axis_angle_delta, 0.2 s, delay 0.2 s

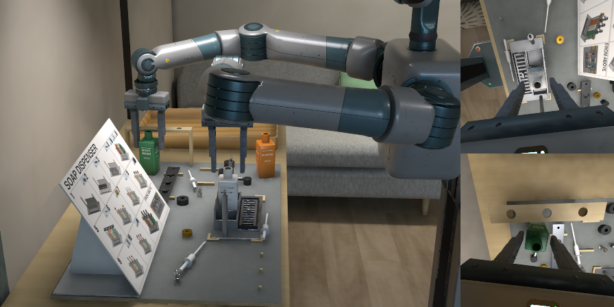R 785 -299 945, 0 0 -100, -98 18 0, 68. L 522 -2 998, 0 0 -100, 100 0 0, 63. Base. Camera 406 1586 1661, 6 -93 -37, -100 -7 -1

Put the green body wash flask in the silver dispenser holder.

right position: 0.0 0.0 0.1; gripper: 1.3
left position: 0.0 0.0 0.0
base: 0.0 0.0 0.0
